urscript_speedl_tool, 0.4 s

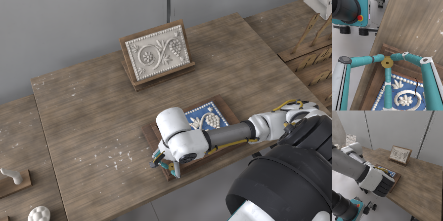R 21 939 376, 0 100 0, -31 0 95, 19, tips 0 -15 198, 13 6 198, -16 11 200. Base. Camera 997, 0 84 55, 100 0 0

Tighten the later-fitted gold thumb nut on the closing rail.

speedl(in_tool([0.000, 0.000, 0.000, 0.00, 0.00, 0.00]), a=5)
rq_move(221)
set_thumb([0.000, 0.000, 0.000])
set_index([-0.001, 0.004, 0.000])
set_middle([0.001, -0.004, -0.002])
set_base([0.000, 0.000, 0.000])
